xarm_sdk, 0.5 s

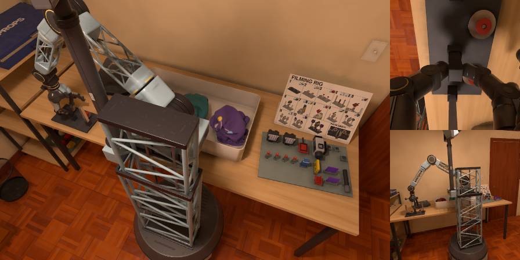R 147 717 105, 3 1 -100, 100 -2 3, 14, tips 0 -20 175, 30 96 176, 0 17 177, -30 96 176. Base. Camera -507 -310 1181, 57 22 -79, 36 -93 0
arm.set_servo_cartesian([147.2, 717.1, 104.5, 178.0, -0.7, 88.6])
arm.set_gripper_position(77)
arm.move_thumb(0.0, -19.6, 175.2)
arm.move_index(30.3, 95.5, 175.7)
arm.move_middle(0.0, 17.5, 177.3)
arm.move_ring(-30.3, 95.9, 175.5)
base.move(0.0, 0.0, 0.0)

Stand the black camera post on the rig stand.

arm.set_servo_cartesian([147.3, 717.0, 103.9, 178.0, -0.7, 88.6])
arm.set_gripper_position(93)
arm.move_thumb(0.0, -21.7, 175.2)
arm.move_index(30.3, 96.2, 175.6)
arm.move_middle(0.0, 18.6, 177.3)
base.move(0.0, 0.1, 0.0)
